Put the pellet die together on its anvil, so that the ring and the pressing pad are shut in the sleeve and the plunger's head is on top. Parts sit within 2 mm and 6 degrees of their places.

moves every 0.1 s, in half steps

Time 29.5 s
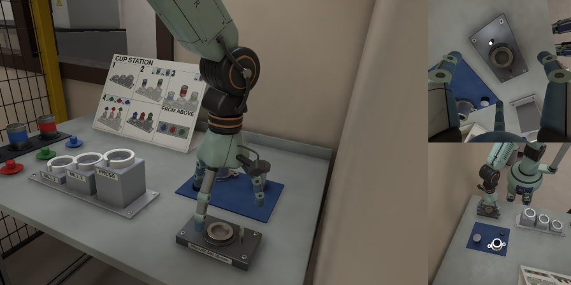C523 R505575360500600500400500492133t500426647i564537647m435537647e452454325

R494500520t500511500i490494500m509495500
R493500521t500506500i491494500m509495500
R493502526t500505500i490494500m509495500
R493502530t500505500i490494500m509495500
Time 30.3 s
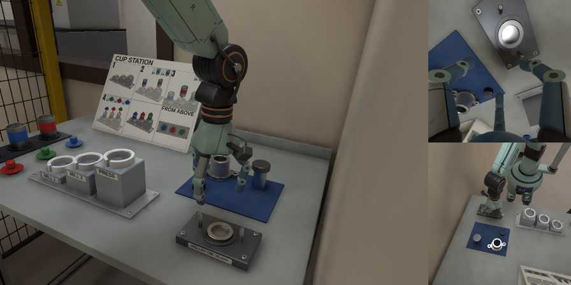C523 R502576373500600500400500492085t500444647i540523647m457525647e451456330

R489502539t500508500i490494500m510494500
R489502539t500508500i490495500m510494500
R489504539t500509500i495498500m506497500
R489504539t500512500i496498500m505497500
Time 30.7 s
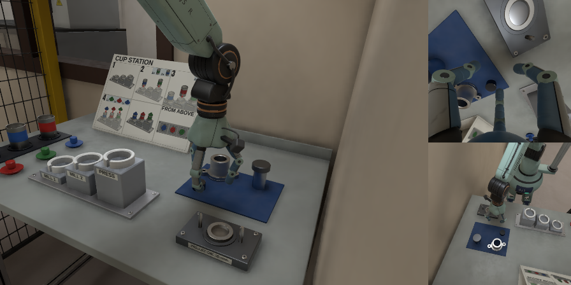C523 R499576382500600500400500492063t500455647i531518647m467519647e451459334

R489506539t500512500m504498500
R490506540t500502499i495497499m505497499
R490506540t500505498i491494497m510494497
R489508539t500503500i501500500m501500500
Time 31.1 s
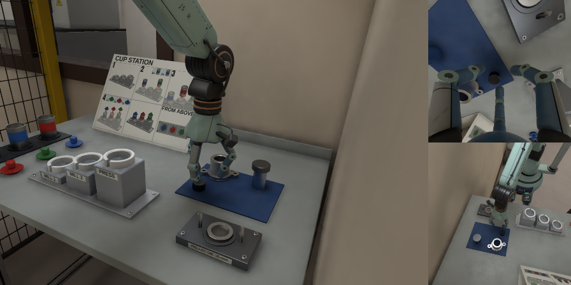C523 R497578391500600500400500492047t500464646i525514645m475515646e451462339

R490510537i503502501
R490512533m496502501
R491514529
R495514527
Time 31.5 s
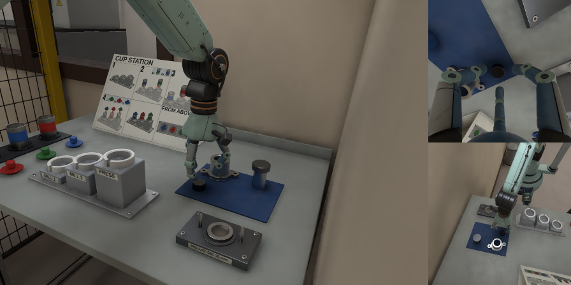C523 R495580398500600500400500492051t500466647i529517647m471517647e451465343

R493516521
R495516518
R496516512
R499514506
